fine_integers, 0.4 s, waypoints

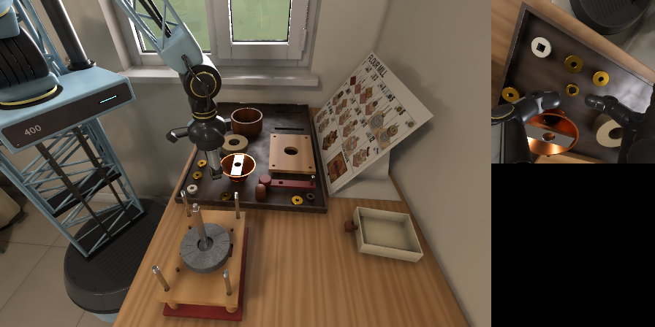R 510 218 893, -6 3 -100, -82 57 7, 36, tips 0 -31 158, 30 125 157, 0 28 160, -30 125 157. Camera 912 -141 1364, -46 60 -66, 81 59 -3
51040,21822,89340,14372,-27519,-882,3564,0,-3082,15820,3034,12497,15656,0,2812,16011,-3034,12494,15669

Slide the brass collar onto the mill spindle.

51035,21824,87075,14467,-27382,-965,3585,0,-3075,15832,3034,12488,15665,0,2801,16015,-3034,12556,15671
